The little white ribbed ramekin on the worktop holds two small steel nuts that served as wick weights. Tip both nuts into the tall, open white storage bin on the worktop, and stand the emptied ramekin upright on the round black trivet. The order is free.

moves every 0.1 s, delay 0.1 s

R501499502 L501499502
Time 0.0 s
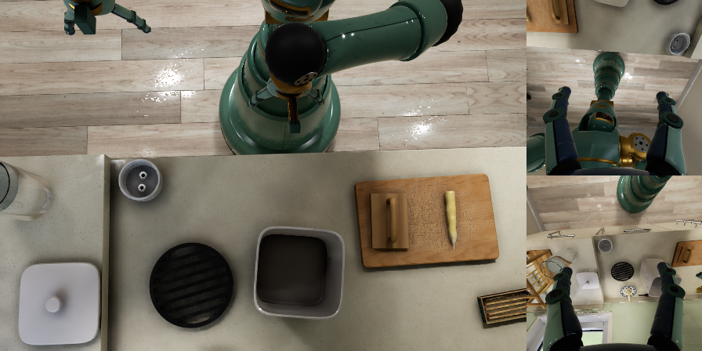C581 R450656324500600500600500503083t500451596i500549597e444644379 L509676306500600500400500497083t500550596i500451597e558661333

Rt500498499i500502499
Rt500491495i500509495
Rt500483489i500517489 L502500501
R502499501t500480485i500521485
Rt500484487i500517486
hold
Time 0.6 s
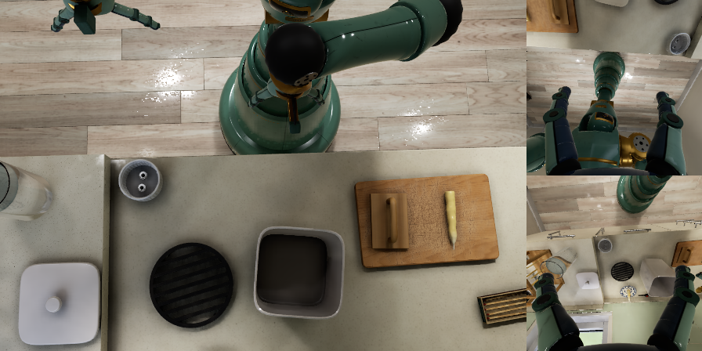C581 R450655324501600500600499503083t500433585i500566586e444644379 L509676305500600500400500497083t500550596i500451597e558661333

hold
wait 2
R501500501
R499503499498501499500
R496507495497502497500
R492511491495504495500
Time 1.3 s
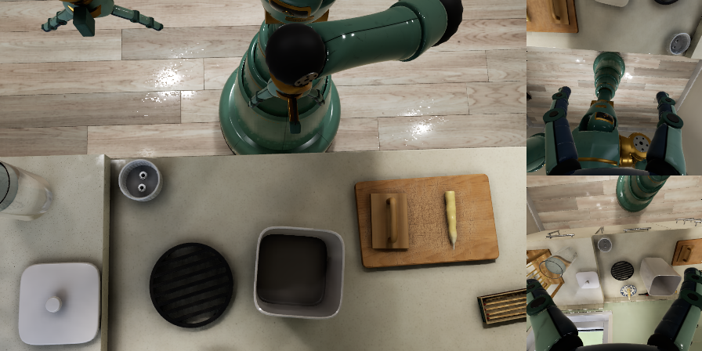C581 R450656323502600499600498502083t500427579i500568584e443644379 L510676305500600500400500497083t500550596i500451597e558661333

R489516486493506492500
R486521481491508490500
R484527477489510487500
R484532474488512485500
R484536472487513482500e471530497
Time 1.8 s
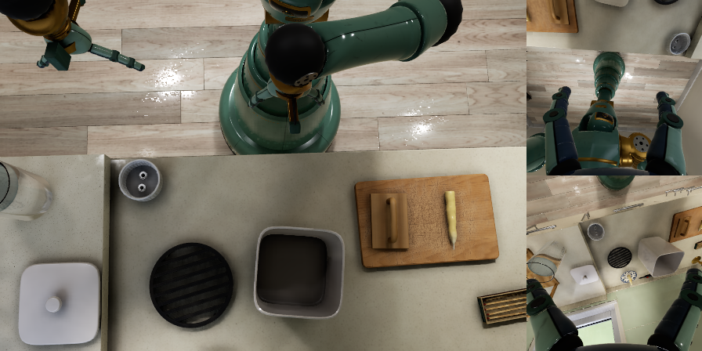C581 R442668312519597482597479490083t500427579i500570583e435650378 L509676305500600500400500497083t500550596i500451597e558661333

R485540469487515480500e469536496
R488544468486517477500
R492547467486519474500
R497549468487520471500
R502549469487521469500
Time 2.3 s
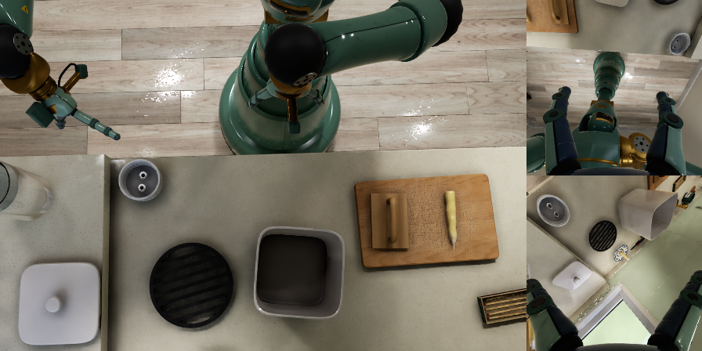C581 R436691294545574451573437473083t500427579i500573580e419670378 L509676305500600500400500497083t500550596i500451597e558661333

R507548471488521466500e483560497
R512546474488522463500e488565496
R517542478489523460500e494568498
R522537483490523457500e502569497
R522532488491523455500e509568498
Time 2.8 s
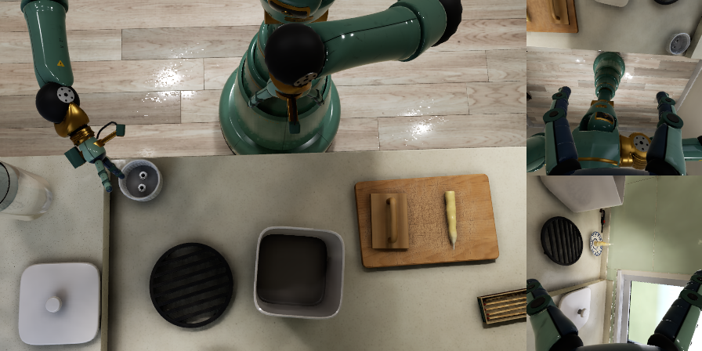C581 R442715278553525419504404472083t500427579i500573580e412702376 L509676305500600500400500497083t500550596i500451597e558661333

R521523492492523455500
R515516496492524455500e520558498
R506510499493525456500e523552498
R497508503493526458500e524544498
R488509506495528461500e524537497
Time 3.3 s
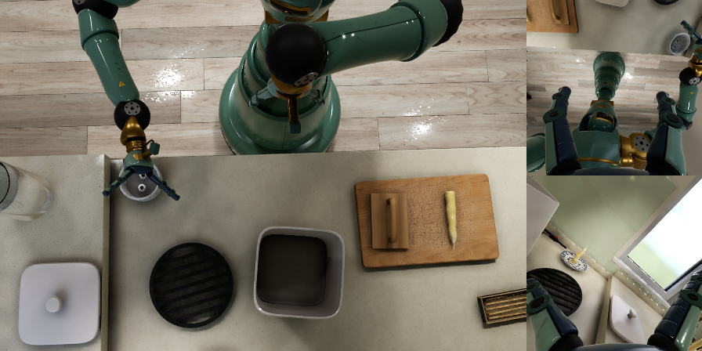C581 R448725275514482403425434501083t500427579i500573580e419733376 L510676305500600500400500497083t500550596i500451597e558661333

R483513509498529465500e523531497
R481518513502528468500e522526497
R483524516505527472500e521523498
R486527519507526475500e521520497
R491528520509523478500e520518497
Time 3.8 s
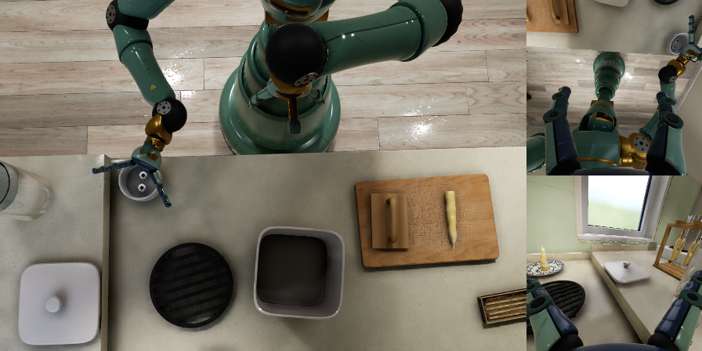C581 R438735281455493411412485545083t500427579i500573580e431749376 L509676305500600500400500497083t500550596i500451597e558661333

R496529520511520480500e518515497
R500527520512518482500e517513497
R503524519511515485500e515510497
R504520518510512488500
R505516515509509490500
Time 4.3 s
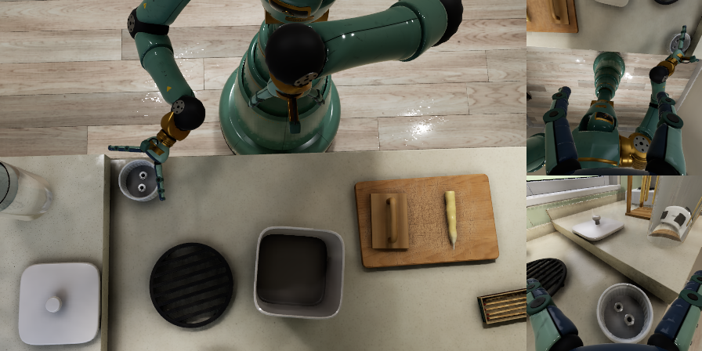C581 R436751291432528432429500571083t500427579i500573580e440756375 L510676305500600500400500497083t500550596i500451597e558661333

R505512512507506492500
R505508509505504494500
R503504506503503497500
hold
hold
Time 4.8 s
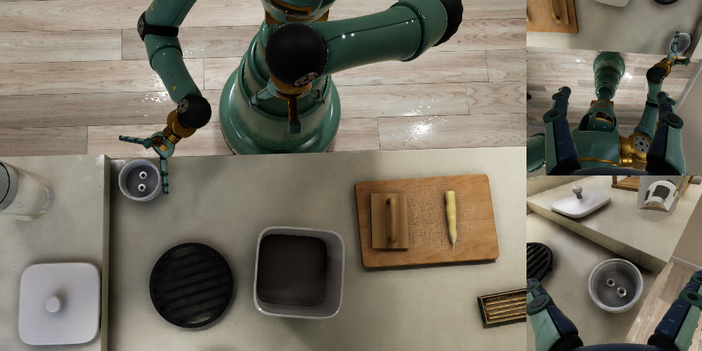C581 R438756296430542442436500577083t500427579i500573580e445759375 L509676305500600500400500497083t500550596i500451597e558661333

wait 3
R502498502
hold
hold
R501500501i500499501
R499507500t500512510i500488510
R498516499e509506506
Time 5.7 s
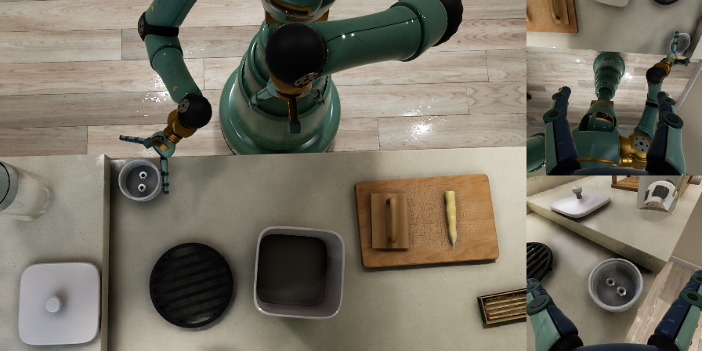C581 R438756296430542442436500577083t500427579i500572581e445760375 L509676305500600500400500497083t500550596i500451597e558661333

R497525498i500488509e515509508
R496531497t500505504i500497502e519511508
R496529497t500503502i500497502e520511506
R497525498i500498501e518509504
R498518498e511504502
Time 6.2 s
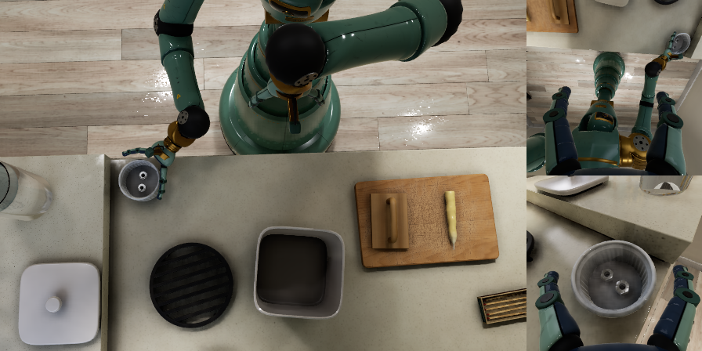C581 R436771294430542442436500577083t500440590i500561590e452764379 L510676305500600500400500497083t500550596i500451597e558662333

R499512499e505501500
R500506500
hold
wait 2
Rt500511506i500489506
hold
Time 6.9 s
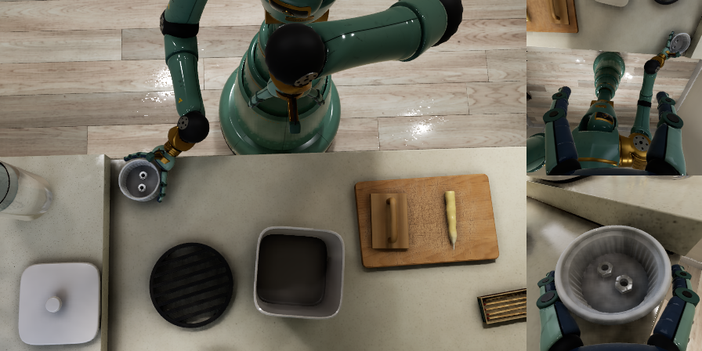C581 R435776293430542442436500577083t500441590i500559591e455765380 L509676305500600500400500497083t500550596i500451597e558661333

Rt500511505i500489505
Rt500497499i500490503
Rt500501501i500486504
Rt500520504i500460502
Rt500542502i500441489
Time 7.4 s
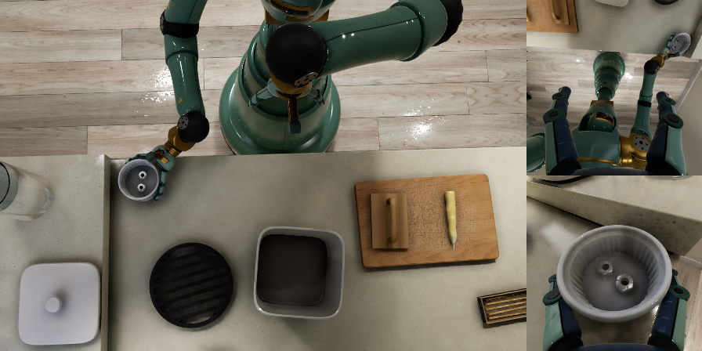C581 R435775293430542442436500577083t500447595i500547596e455765380 L509676305500600500400500497083t500550596i500451597e558661333

Rt500547498i500436480
Rt500548496i500436475
Rt500548496i500436473
Rt500547496
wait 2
R501490501
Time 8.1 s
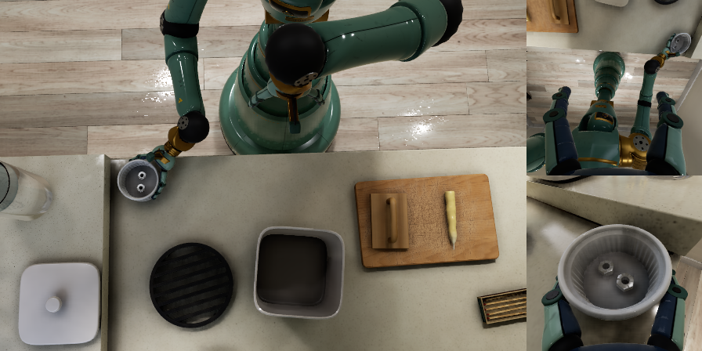C581 R435775293430542442436500577080t500454597i500545597e455765380 L509676305500600500400500497083t500550596i500451597e558661333

R501478500
R504465498
R508455497500499502500e497497481
R512450495500498504500e497495476
R515450492500498506500e499493471
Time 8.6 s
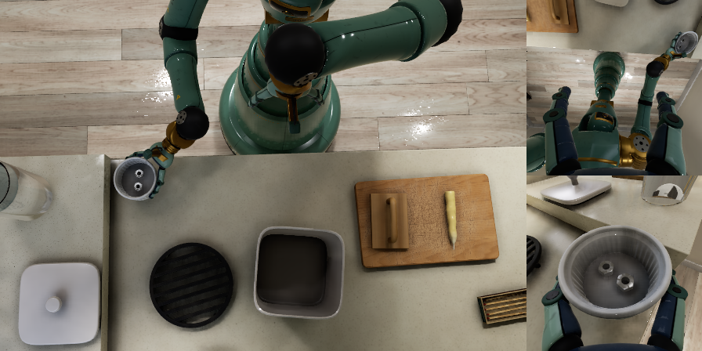C581 R437763292430542442436499577080t500454597i500545597e455764376 L509676305500600500400500497083t500550596i500451597e558661333

R518451489501497508500e502491467
R521452488501496510500e503490464
R524453486501496512500e504488464
R525456485501496513500e506486464
R529459483501495514500e509485465
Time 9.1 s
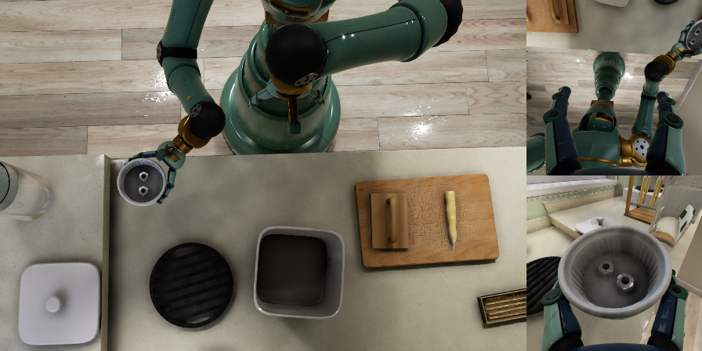C581 R446737286428531438433487573080t500454597i500545597e456760359 L510676305500600500400500497083t500550596i500451597e558661333

R532462482501494515500e511484466
R534464480501494516500e512482468
R534466479501494516500
R537468477502493516500
R539470476502493517500
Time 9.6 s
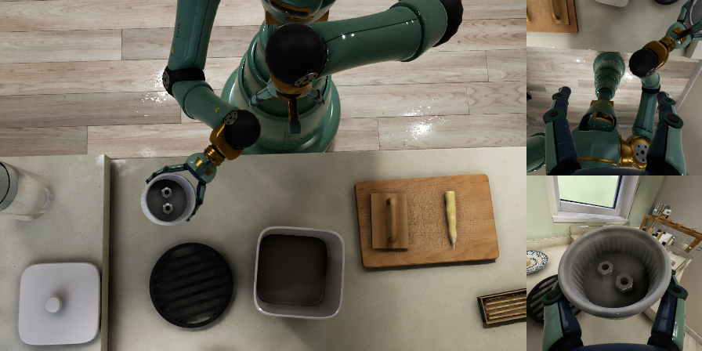C581 R463717275428513432432467565080t500454597i500545597e462751342 L509676305500600500400500497083t500550596i500451597e558661333

R540473475501493517500
R540476474501494516500
R542480474501494516500e521477479
R543485474502494516500e521477482
R541489474501494514500e523478485
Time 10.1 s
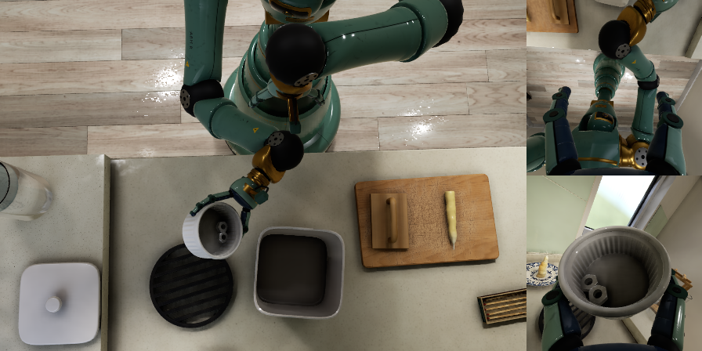C581 R484704260436494424439445556080t500454597i500545597e472740330 L510676305500600500400500497083t500550596i500451597e558661334

R538492476501495512500
R529495482501496509500
R520497488501497506500
R510498495500498503500
hold
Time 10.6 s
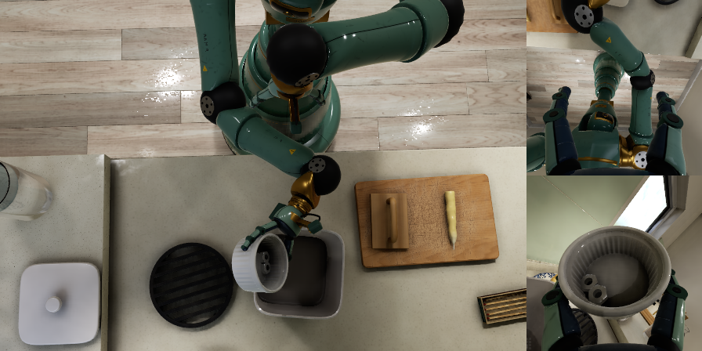C581 R502700249444484419447432550080t500454597i500545597e483731324 L510676305500600500400500497083t500550596i500451597e558661334

hold
hold
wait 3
R499499502
hold
hold
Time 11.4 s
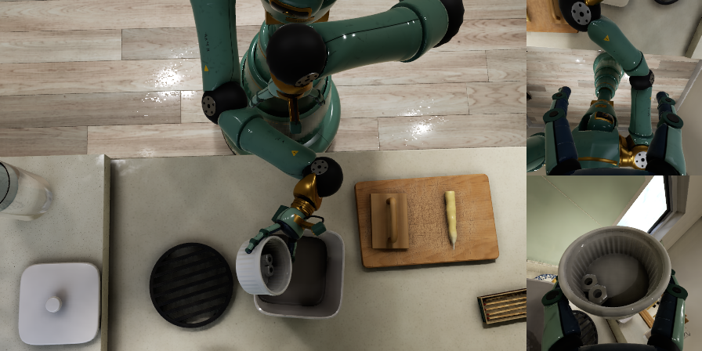C581 R502700248445483418447432550080t500454597i500545597e483731324 L510676305500600500400500497083t500550596i500451597e558661334

hold
R506500499500499504500
R511502496501497508500
R515504493501496512500
R516504492501494515500
R515503493502493517500
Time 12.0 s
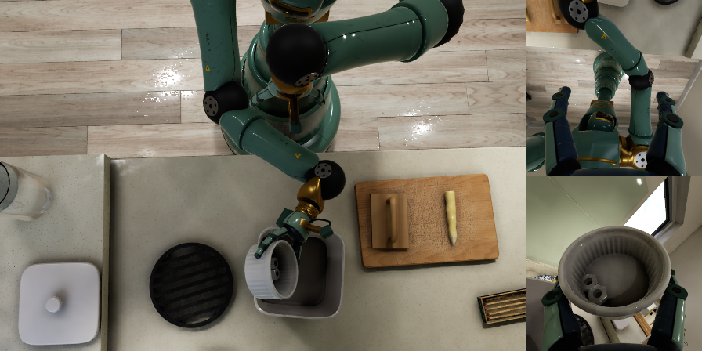C581 R506702246450478416453426548080t500454597i500545597e484730324 L510676305500600500400500497083t500550596i500451597e558661334

R512503495502494517500
R508502497501494517500
R505501499501493517500
R502500501502493517500
R500499502502494517500e481497499
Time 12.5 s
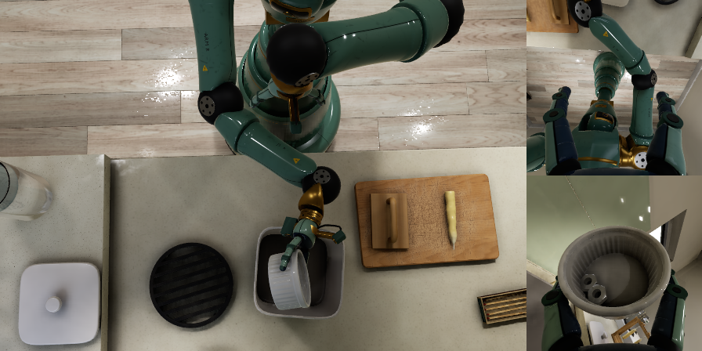C581 R512703243469468411473413541080t500454597i500545597e481730324 L510676305500600500400500497083t500550596i500451597e558661334

R499498502501494517500
R498498502501494517500
R499499501502493516500
R499498501502493516500
R499498502501494517500
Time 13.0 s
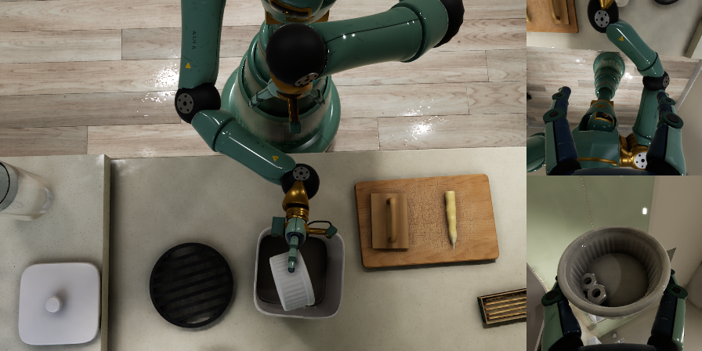C581 R512703243490464407496407536080t500454597i500545597e470730324 L510676305500600500400500497083t500550596i500451597e558661333

R500499502501494517500
R500498501502494517500
R499498501502493517500
R499498501501493517500e483486500
R499498501501494517500
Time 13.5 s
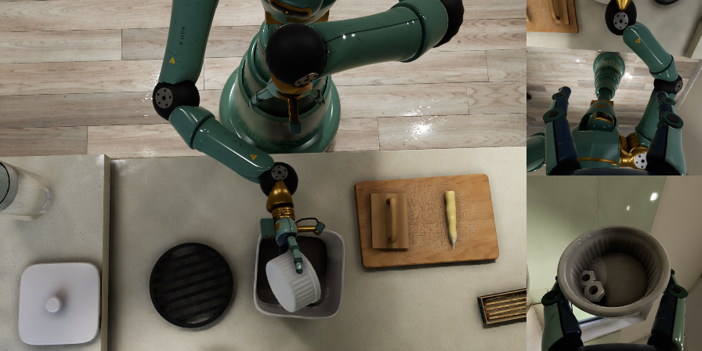C581 R512703243512468406521409534080t500454597i500545597e460726325 L510676305500600500400500497083t500550596i500451597e558661333

R500498501501495515500
R500498502501495513500
R500498502501496511500
R500499502501497508500
hold
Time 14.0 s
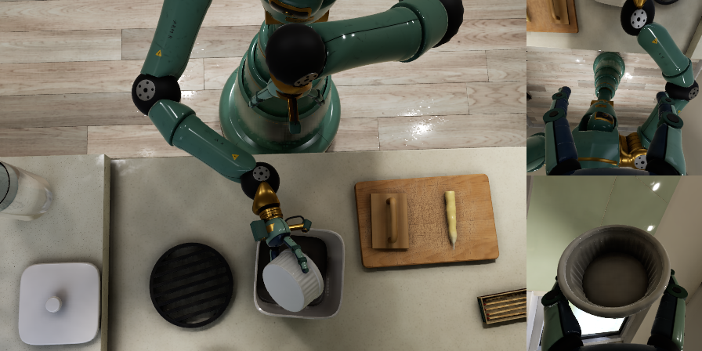C581 R512703243529475408541416536080t500454597i500545597e453719325 L510676305500600500400500497083t500550596i500451597e558661333

hold
hold
hold
R501498501
R502497501
R503497502
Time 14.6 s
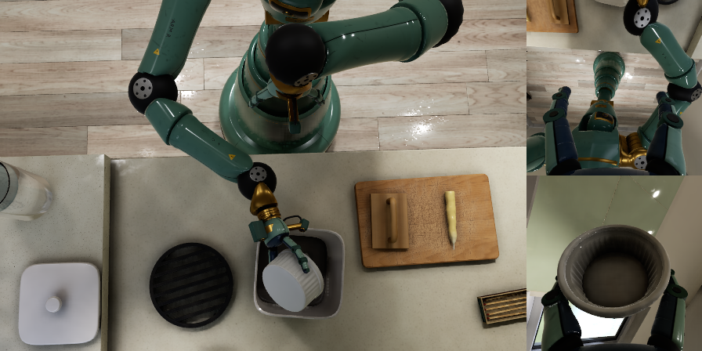C581 R512703243531476408543417536080t500454597i500545597e452718325 L510676305500600500400500497083t500550596i500451597e558661333

hold
hold
hold
R495495501502501494500
R489492501505502488500
R483490501507503481500
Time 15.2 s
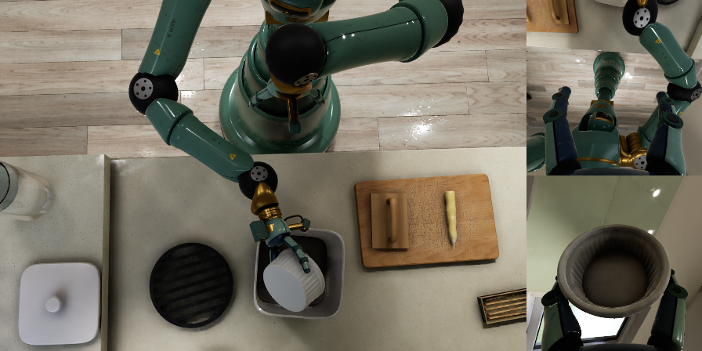C581 R512702243530476408540415535080t500454597i500545597e452718325 L510676305500600500400500497083t500550596i500451597e558661333

R479490500508504476500e496501502
R475492500509505473500e496501502
R474494500510505473500
R473497500510505473500
R473500500510505473500
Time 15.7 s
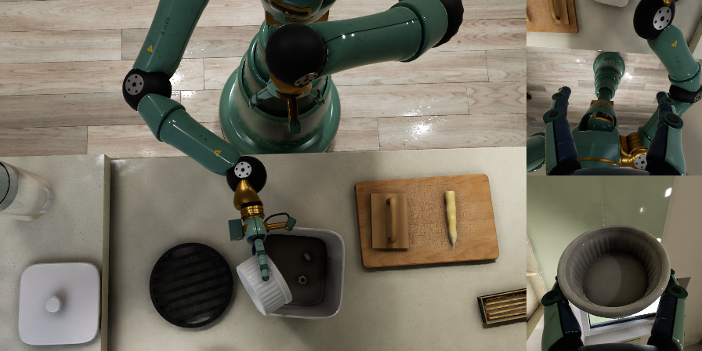C581 R499699242514482403502402518080t500453597i500545597e449719327 L509676305500600500400500497083t500550596i500451597e558661334

R472506499510505473500
R473510498509505474500e495506505
R473514499509505474500e494506506
R474517500509504473500e494508507
R475523500510504473500
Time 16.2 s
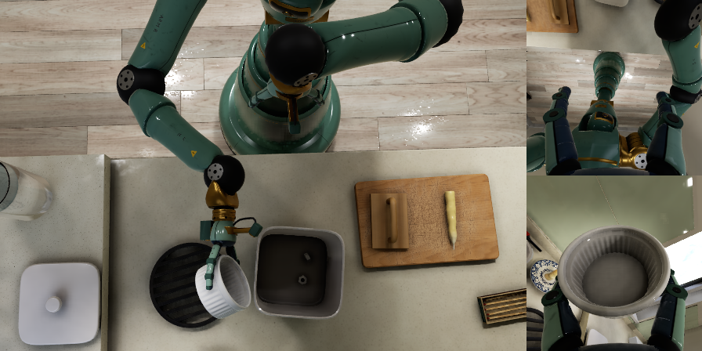C581 R484704240499498400455411502080t500453597i500545597e445723330 L509676305500600500400500497083t500550596i500451597e558661333

R475529500510505473500
R477535500510505474500
R479540500509505474500
R482546499509505473500e501516508
R484550499510505474500
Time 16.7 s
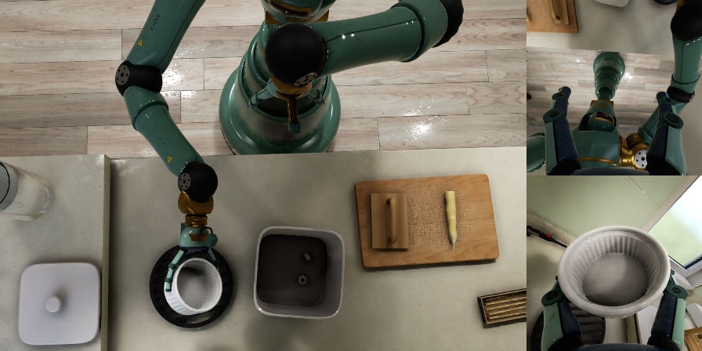C581 R470721239495518402418444494080t500454597i500545597e443730335 L509676305500600500400500497083t500550596i500451597e558661333

R488552499509504475500
R492553500508504477500
R494554500508504479500
R495553500507503481500
R498547501504502487500e511509500
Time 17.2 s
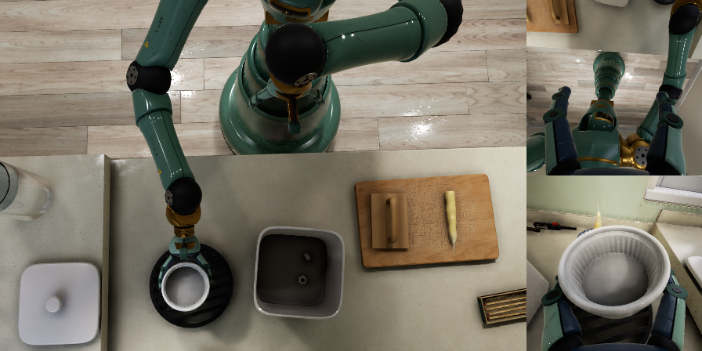C581 R464750238499536407401487495080t500454597i500545597e446740339 L509676305500600500400500497083t500550596i500451597e558661333

R500539503502501494500
R501528503501500498500
R501518503
R501510503
R501506503
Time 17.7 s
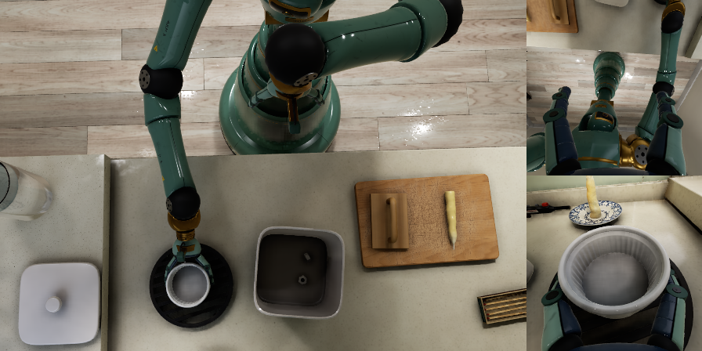C581 R463770239503540408400500497080t500454597i500545597e451744340 L509676305500600500400500497083t500550596i500451597e558661334

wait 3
R501499501500500500500
hold
hold
R501499502
R501498502
hold
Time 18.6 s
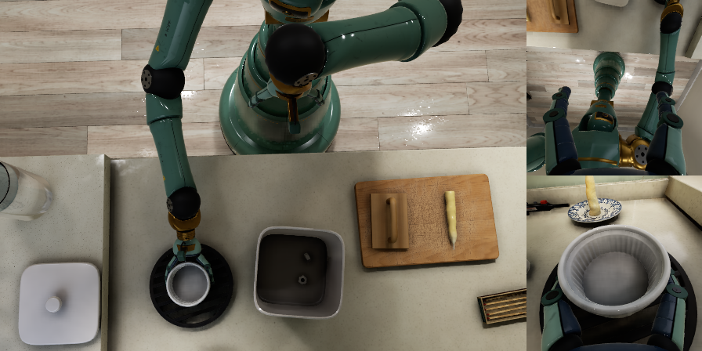C581 R463771239503540408400499497080t500454597i500545597e451745340 L509676305500600500400500497083t500550596i500451597e558661333

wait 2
R501499501t500535501i500449490
Rt500510502i500484502
Rt500499500i500501500
Rt500497500i500503501
Rt500494499i500505499
Rt500483490i500517490
Rt500482486i500520486
